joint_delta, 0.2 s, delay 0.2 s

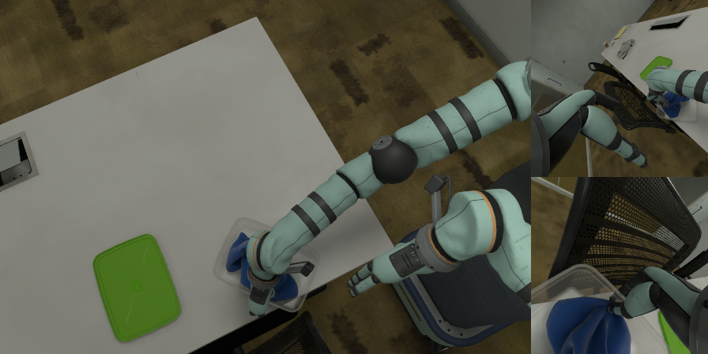R joints 71 20 -31 29 78 -69 -13, 683 -159 54, -10 -10 -99, 75 64 -14, 2, tips 12 29 105, 17 43 106, 3 44 105. L joints 129 29 -89 86 114 -93 114, 505 -82 381, 0 0 -100, -100 0 0, 81, tips 13 10 103, 18 -89 104, 3 -89 105. Torso joints 230. Camera 694 -42 1121, -12 -33 -94, -90 44 -4

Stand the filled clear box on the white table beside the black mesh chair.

R459554502658508418608498t505534482i499477488m501488494 L501500500500500500501500
